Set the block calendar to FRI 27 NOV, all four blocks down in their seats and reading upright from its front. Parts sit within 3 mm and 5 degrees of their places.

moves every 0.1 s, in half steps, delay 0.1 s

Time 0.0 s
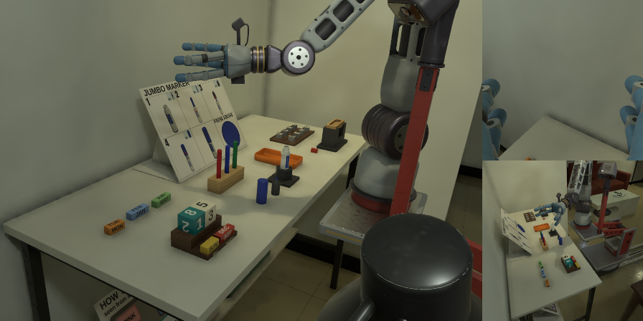C521 R469535488400507500499492600126t518426647i518574647m482574647r482426647e601468505

hold
R499500504
R499500508 B499500502
R498500514500502500500 B498500504
R495500518 B496500506
R494500525500504500500 B495500507
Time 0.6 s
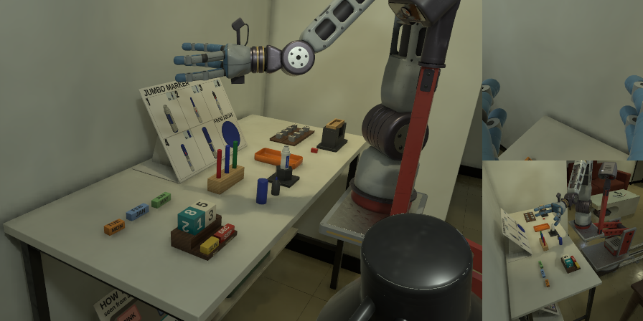C521 R469535489400507500499492600126t518426647i518574647m482574647r482426647e601468505

R493500531500504500500 B494500509
R492500539500504500500 B494500511
R492500543500506500500 B493500513
R491500549500506500500 B491500515
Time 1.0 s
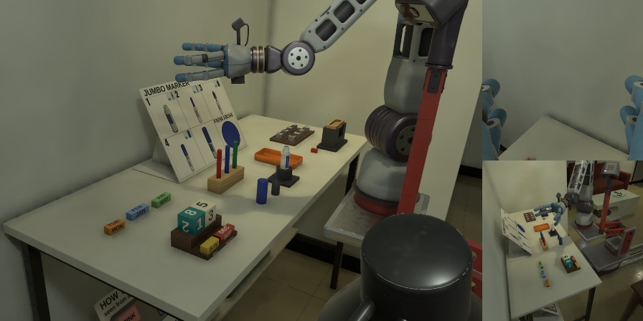C521 R469535489400507500499492600126t518426647i518574647m482574647r482426647e602468502

R490500553500508500500 B490501516
R489500561500508500500 B490501517
R486500565500508500500 B489500519
R488500569500508500500 B488501520
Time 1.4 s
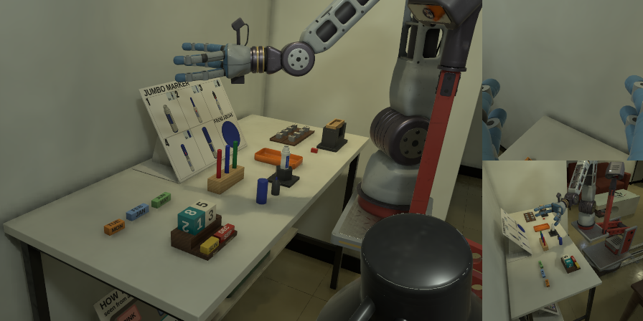C521 R469535489400507500499492600126t518426647i518574647m482574647r482426647e602468497

R488500571500510500500 B488502521
R489500577500510500500 B487501522
R488500581500510500500 B487501523
R488500583500510500500 B486502524
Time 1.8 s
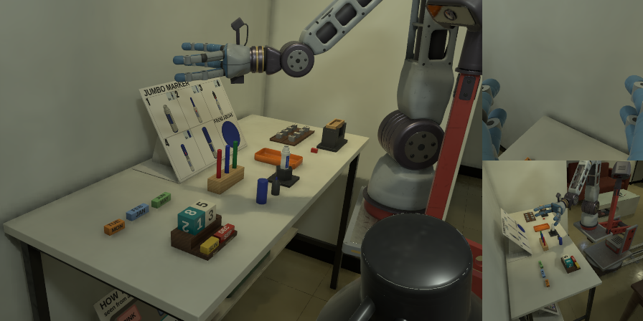C521 R469535489400507500499492600126t518426647i518574647m482574647r482426647e603469488

R486500585500510500500 B486502524
R489498587500512500500 B486503524
R489500587500512500500 B486503525
R489500587500510500500 B486502525
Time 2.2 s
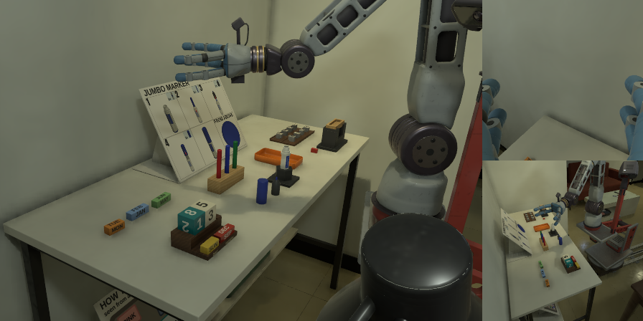C521 R469535489400508500499492600126t518426647i518574647m482574647r482426647e603469483

R489500591500510500500 B486503525
R487500589500512500500 B486504525
R489498587500512500500 B486504525
R491500586500510500500 B487504524
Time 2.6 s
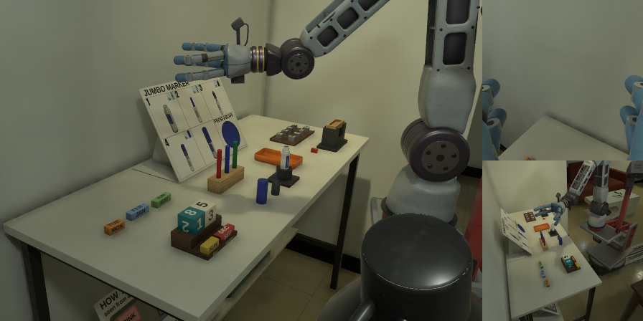C521 R469535489400508500499492600126t518426647i518574647m482574647r482426647e602469474

R492500584502510500500 B488504523
R490500583502510500500 B488504522
R490500579500510500500 B488504522
R493500576500510500500 B489504521
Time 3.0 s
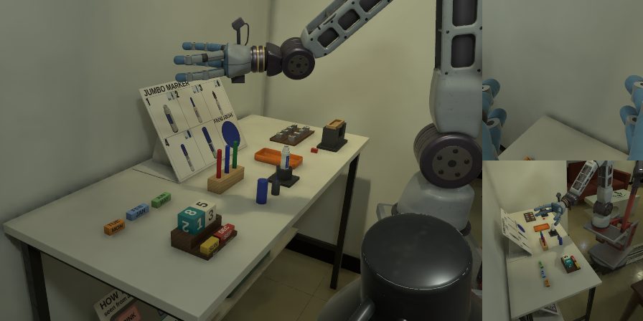C521 R469535489400508500499492600126t518426647i518574647m482574647r482426647e602470470

R494500572500508500500 B490504520
R494500568500508500500 B491503518
R495500562500508502500 B492503517
R496500556500508502500 B493504515
